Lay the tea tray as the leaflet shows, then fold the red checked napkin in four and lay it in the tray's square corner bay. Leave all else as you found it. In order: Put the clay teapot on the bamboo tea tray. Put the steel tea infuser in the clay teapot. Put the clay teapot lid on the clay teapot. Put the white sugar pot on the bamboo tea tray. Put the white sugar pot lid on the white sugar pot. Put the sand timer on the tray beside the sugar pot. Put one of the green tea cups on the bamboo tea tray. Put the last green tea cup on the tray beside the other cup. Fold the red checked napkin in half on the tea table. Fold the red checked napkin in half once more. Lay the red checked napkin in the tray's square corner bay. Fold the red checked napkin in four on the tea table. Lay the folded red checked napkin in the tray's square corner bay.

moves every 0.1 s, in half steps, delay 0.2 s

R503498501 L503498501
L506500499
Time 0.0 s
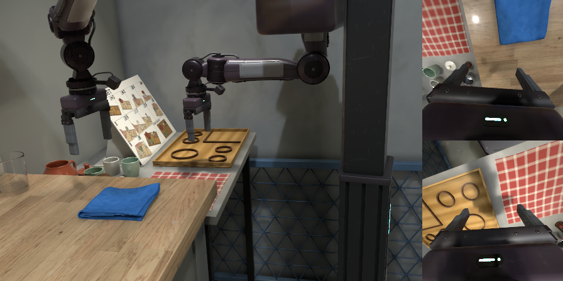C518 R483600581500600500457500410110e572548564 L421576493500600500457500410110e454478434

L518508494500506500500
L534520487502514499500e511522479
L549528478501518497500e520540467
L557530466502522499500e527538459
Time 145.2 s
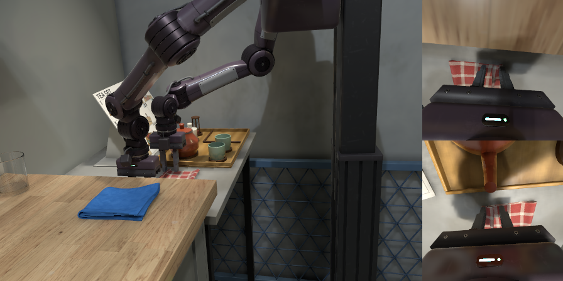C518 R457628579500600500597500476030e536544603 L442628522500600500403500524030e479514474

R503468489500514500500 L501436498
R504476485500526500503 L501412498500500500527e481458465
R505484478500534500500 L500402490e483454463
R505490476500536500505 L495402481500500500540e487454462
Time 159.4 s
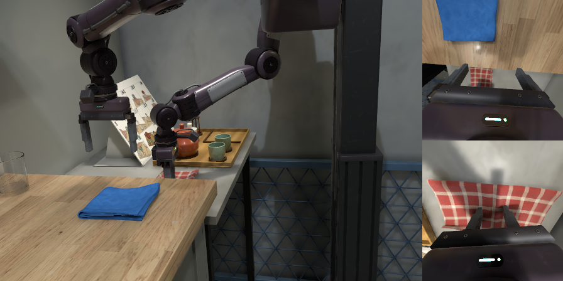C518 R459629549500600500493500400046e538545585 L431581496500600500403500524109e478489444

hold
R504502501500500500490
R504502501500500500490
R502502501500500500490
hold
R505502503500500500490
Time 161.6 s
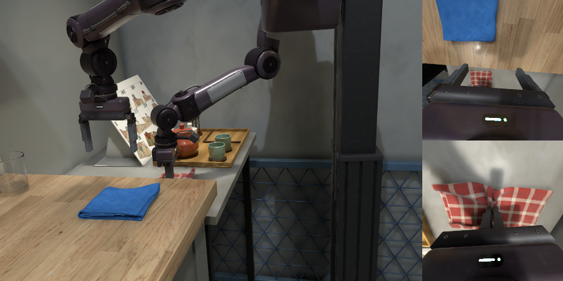C518 R459630549500600500493500400003e538545585 L431581496500600500403500524109e478489444

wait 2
R503486503
R503464503
R502436501
R504416501
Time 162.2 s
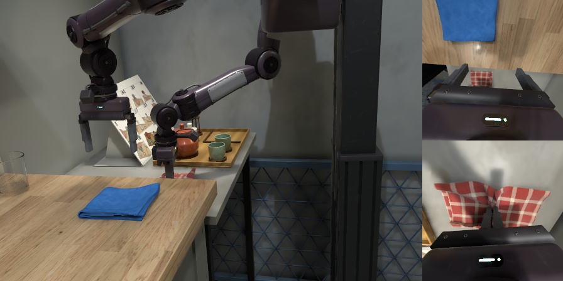C518 R459627549500600500493500400003e538545585 L431581496500600500403500524109e478489444

R504404501
R502398501
R502406501
R502420501
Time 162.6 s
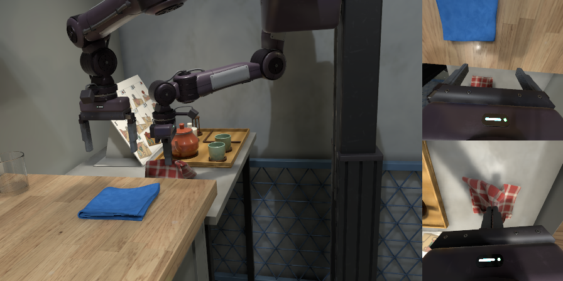C518 R459608549499600500493500400003e542546587 L431581496500600500403500524109e478489444

R500442502
R500464502
R502482501
hold
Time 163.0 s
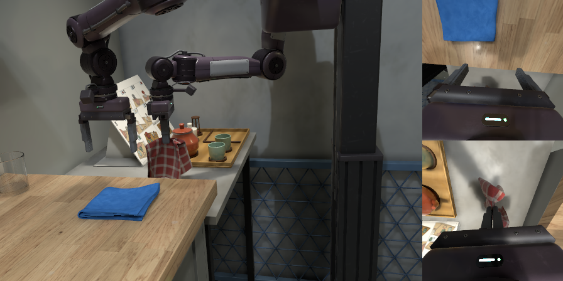C518 R459593549500600500493500400003e542546586 L431581496500600500403500524109e478489444

hold
hold
hold
hold
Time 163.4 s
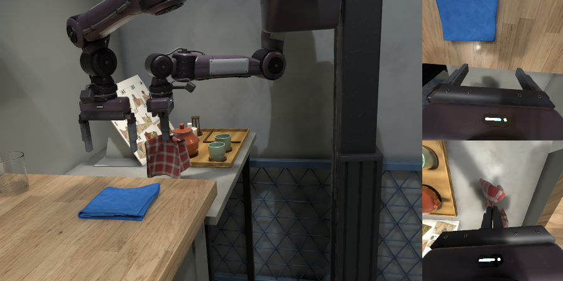C518 R459592549500600500493500400003e542546586 L431581496500600500403500524109e478489444

hold
hold
hold
hold
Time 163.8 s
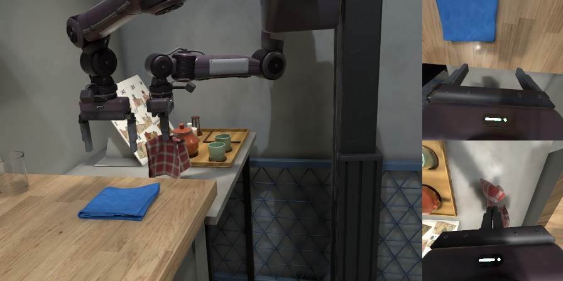C518 R459592549500600500493500400003e542546586 L431581496500600500403500524109e478489444

hold
hold
hold
hold
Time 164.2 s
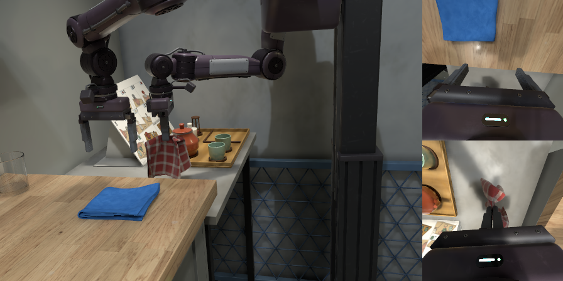C518 R459592549500600500493500400003e542546586 L431581496500600500403500524109e478489444

hold
hold
hold
hold
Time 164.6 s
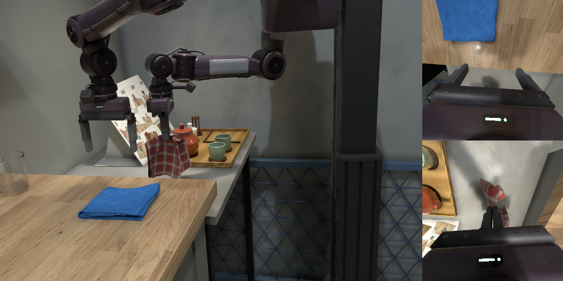C518 R459592549500600500493500400003e542546586 L431581496500600500403500524109e478489444

hold
hold
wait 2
R513492513504502507500
R527484526506502515500
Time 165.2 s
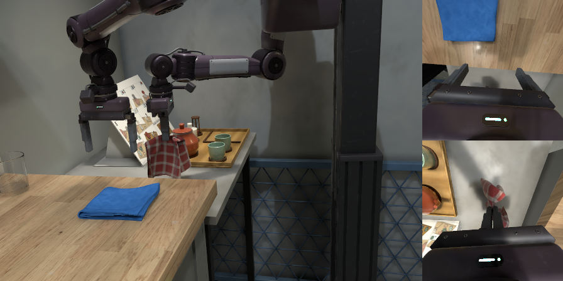C518 R459592549500600500493500400003e542546586 L431581496500600500403500524109e478489444

R549476542506504517500
R567468556507506513500
R575462564507506511500
R578462566508506508500
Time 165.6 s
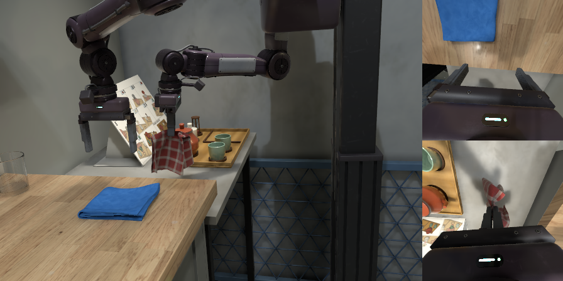C518 R465589554491600504491503400003e549547595 L431581496500600500403500524109e478489444

R576464566508508506500
R572466569508508506500e567474564
R566470579507508504500e572468559
R560476586507508504500e575462554
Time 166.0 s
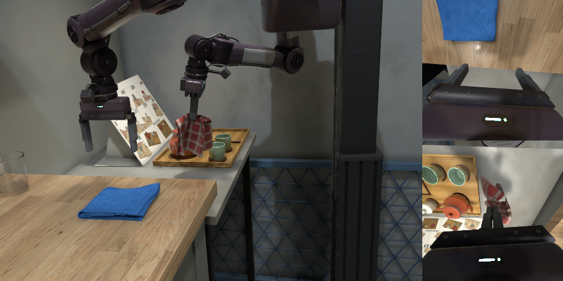C518 R481581568484598509486507401003e564545613 L432581496500600500403500524109e478489444

R551482593505508505500e580458540
R542488599505508503500e583458519
R533494601507508502500e582466488
R525498603507508502500e576476457
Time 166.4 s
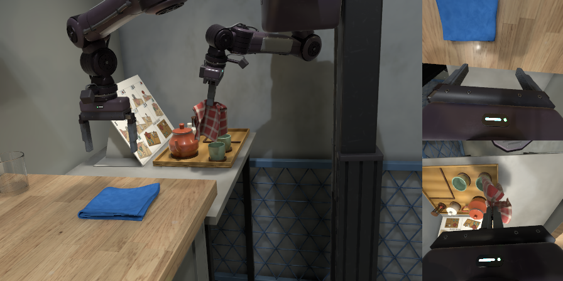C518 R494575587480597514480510403003e582536625 L432581496500600500403500524109e478489444

R524498605506508501500
R524500607506508501500
R526500607508506498500
R528502606507504496500
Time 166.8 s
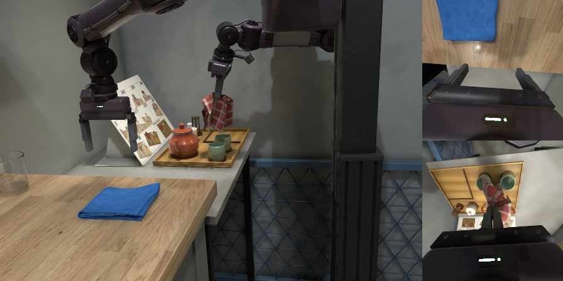C518 R500574609480596519474513404003e600530614 L431581496500600500403500524109e478489444

R526508607507502496500
R524518605507502494500
R519528602506502492500
R514538601506502492500
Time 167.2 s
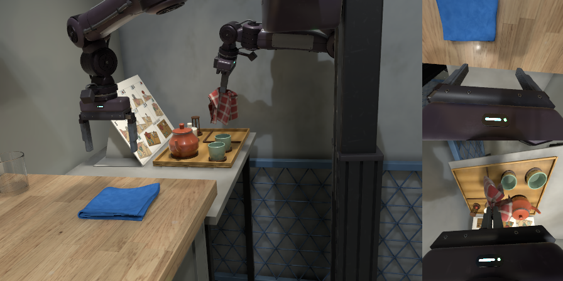C518 R506575632482596524472518406003e599534587 L432581496500600500403500524109e478489444

R512542602506502492500
R514544600506502490500
R511544598505502488500
R511544594503502489500
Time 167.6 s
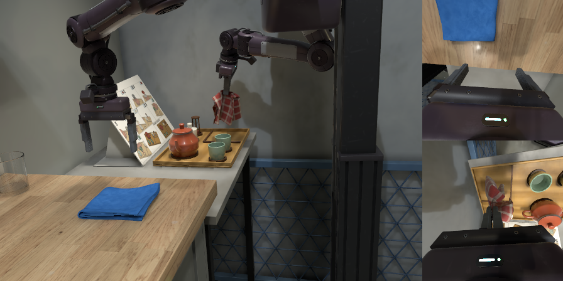C518 R509582655488595528472524407003e585542582 L431581496500600500403500524109e478489444

R509546580503500489500
R506552558501500487500
R503560520498500484500
R500564484498500484500
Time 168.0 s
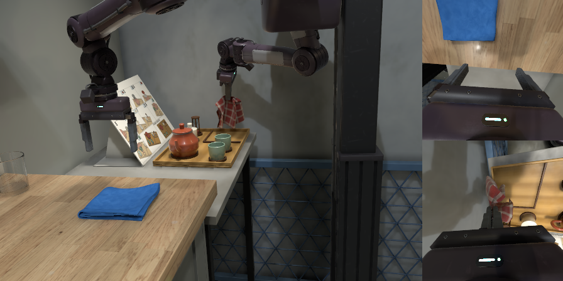C518 R511592675497595531474529408003e576545593 L431581496500600500403500524109e478489444

R496558458498500490500
R491552447
R486548444500500500500
R487546446
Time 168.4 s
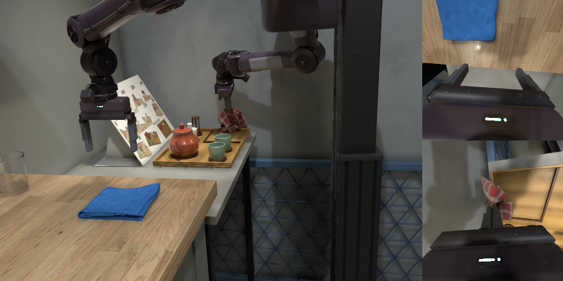C518 R511605675507595530477531408003e578544602 L431581497500600500403500524109e478489444

R490544449
R489542453
R489542455
R491540455
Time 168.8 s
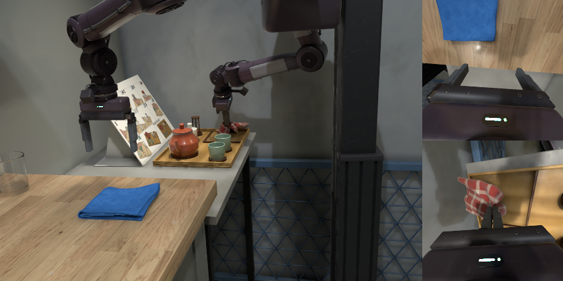C518 R508616663508595530477531408003e581543603 L431581496500600500403500524109e478489444

R493530465
R497518478
R498508490
R499502496
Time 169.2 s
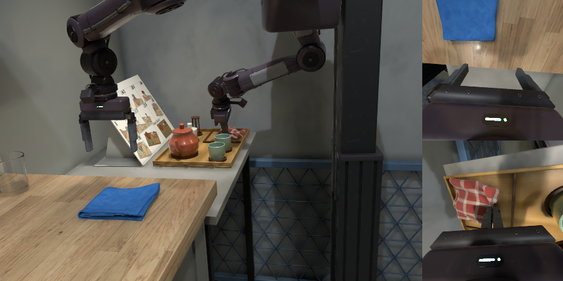C518 R506624654508595530477531408003e580543603 L431581496500600500403500524109e478489444

hold
R502500500
R502500500500500500511
hold
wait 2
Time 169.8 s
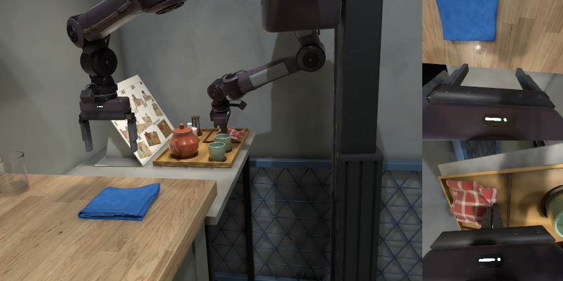C518 R505625652507595530477531408003e580543603 L431581496500600500403500524109e478489444

hold
hold
R502498500
R500486492
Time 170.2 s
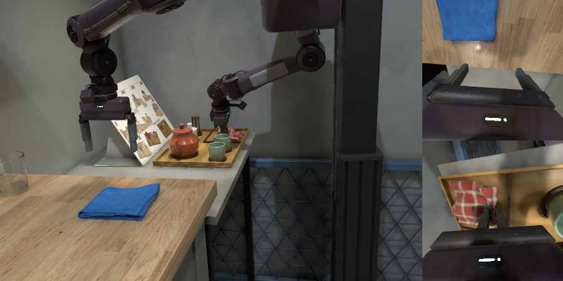C518 R505626652507595530477531408014e580543603 L431581496500600500403500524109e478489444

R498468484500500500538
R497442480
R496422476500500500540
R498416484500500500540
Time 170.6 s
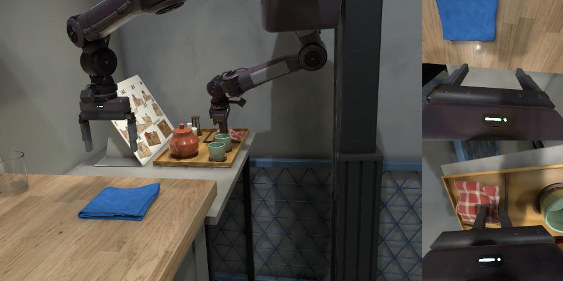C518 R505621650507595530477531408035e581543604 L431581496500600500403500524109e478489444

R501424496500500500540
R502444501500500500539
R502466501
R502484500
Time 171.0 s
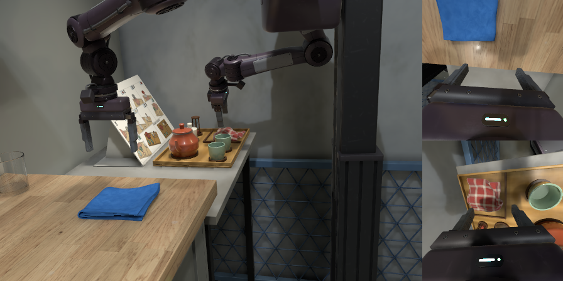C518 R504604647507595530477531408093e586540609 L432581496500600500403500524109e478489444

R502496500
hold
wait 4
R500500498
hold
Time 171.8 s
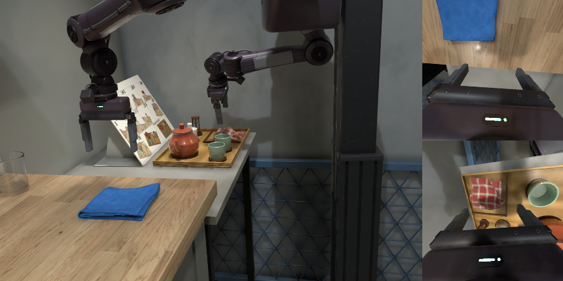C518 R504601647507595530477531408110e587539610 L431581496500600500403500524109e478489444

hold
hold
R503506514494500501491
R504514532486498503469
R504524552479496505500
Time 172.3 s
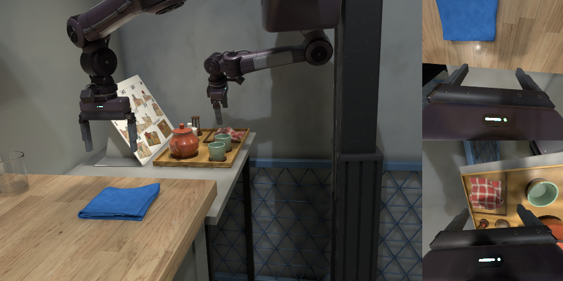C518 R504601647507595530477531408110e587539610 L431581496500600500403500524109e478489444

R509534570473496507460
R510538567471496507465
R508534560475496506473
R506522544483496504500
